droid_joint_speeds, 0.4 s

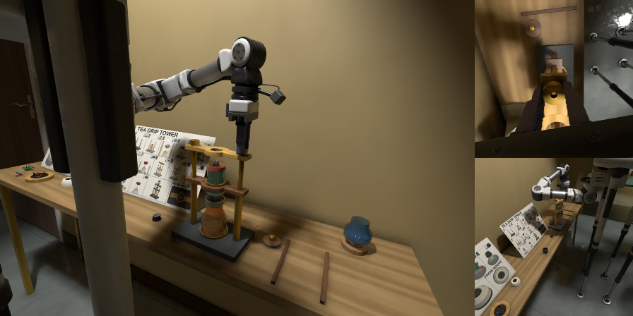R joints -21 90 67 134 74 106 155, 472 -227 298, 0 -1 -100, -100 1 0, 27. Torso joints 657. Base. Camera -72 -369 432, 92 26 -28, 29 -96 6

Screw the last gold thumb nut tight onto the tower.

[0.00, 0.01, 0.00, 0.00, 0.00, -0.01, -0.07, 0.61, 0.000, 0.000, 0.000, 0.000]
